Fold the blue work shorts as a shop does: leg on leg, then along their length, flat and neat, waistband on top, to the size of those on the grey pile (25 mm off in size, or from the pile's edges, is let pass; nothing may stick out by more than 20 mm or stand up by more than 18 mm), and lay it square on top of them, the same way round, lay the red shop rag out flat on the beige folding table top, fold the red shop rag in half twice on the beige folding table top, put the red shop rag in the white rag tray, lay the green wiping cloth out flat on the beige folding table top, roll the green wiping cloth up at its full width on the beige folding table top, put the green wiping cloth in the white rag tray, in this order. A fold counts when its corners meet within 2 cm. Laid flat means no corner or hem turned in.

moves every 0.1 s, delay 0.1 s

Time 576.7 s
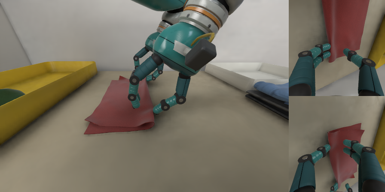C529 R501530297455589501411455500032t500475645i512524647m488524647e601470293 L498529349455589499411455500032t500525645i512476647m488476646e468467301 E500529

R500486501500500488500 L499486501500500489500
R497486500500500486500 L496486500500500486500e463488510
R494486500500500486500 L493487500500500485500
R492488499500500486500 L492488500500500486500
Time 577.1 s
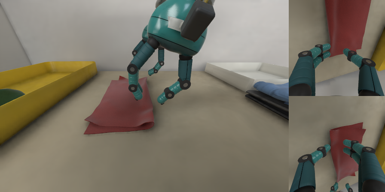C529 R502524297470595501405470500032t500475645i512524647m488524647e593463297 L498524349470595500405470500032t500525645i512476647m488476646e456462304 E500529

R488489500500500487500 L491489499499500488500
R484489500500500489500 L489489499499500489500
R480491500499500491500e461485509 L486491500500500490500
R478493501500500492500 L484492501500499492500
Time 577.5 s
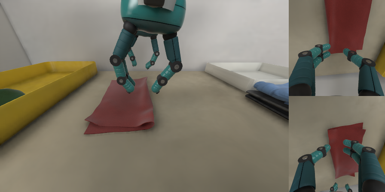C529 R497519297489599501401489500032t500475645i512524647m488524647e578456303 L495518349489599500401489500032t500525645i512476647m488476646e440461306 E500529

R481494501500500493500 L486494501500499494500e476497498
R486495500500500495500 L490495500500500495500
R493498500 L495498500
hold
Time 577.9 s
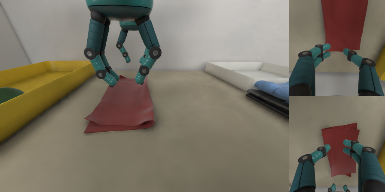C529 R489515297500600500400500500032t500475645i512524647m488524647e563451305 L489515349499600500400499499032t500525645i512476647m488476646e429459305 E500529

R500500500
hold
hold
R496504499 L496504501500501500500
